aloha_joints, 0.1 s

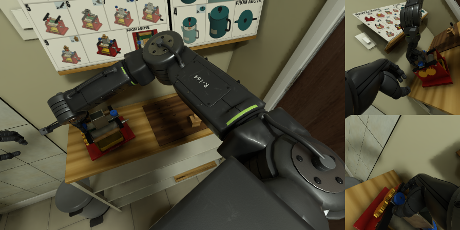R joints 96 11 -115 84 58 -61 90, 595 18 139, 0 1 -100, 100 -1 0, 27, tips 12 11 104, 13 66 105, 5 36 62, -9 33 53, -18 33 48. L joints 76 62 -87 95 134 -30 -60, 568 184 199, 23 -39 -89, -45 77 -46, 20, tips 12 -23 104, 18 -56 105, 3 -55 105, -10 -56 102, -23 -58 92. Torso joints 742. Base. Head -38 50. Camera 115 -46 608, 51 -40 -76, -62 -79 0
[1.323, 1.081, -1.514, 1.660, 2.339, -0.521, -1.043, 0.25, 0.012, -0.023, 0.104, 0.018, -0.056, 0.105, 0.003, -0.055, 0.105, -0.010, -0.056, 0.102, -0.023, -0.058, 0.092, 1.683, 0.186, -2.000, 1.469, 1.020, -1.059, 1.567, 0.34, 0.012, 0.011, 0.104, 0.013, 0.066, 0.105, 0.005, 0.036, 0.062, -0.009, 0.033, 0.053, -0.018, 0.033, 0.048, 0.742, 0.000, 0.000, 0.000, -0.664, 0.868]

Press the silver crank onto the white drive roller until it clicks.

[1.323, 1.081, -1.514, 1.660, 2.339, -0.521, -1.043, 0.25, 0.012, -0.023, 0.104, 0.018, -0.056, 0.105, 0.003, -0.055, 0.105, -0.010, -0.057, 0.102, -0.023, -0.059, 0.092, 1.703, 0.194, -1.989, 1.486, 1.036, -1.073, 1.559, 0.34, 0.012, 0.011, 0.104, 0.013, 0.067, 0.105, 0.005, 0.036, 0.062, -0.009, 0.033, 0.054, -0.018, 0.033, 0.048, 0.742, 0.000, 0.000, 0.000, -0.662, 0.867]
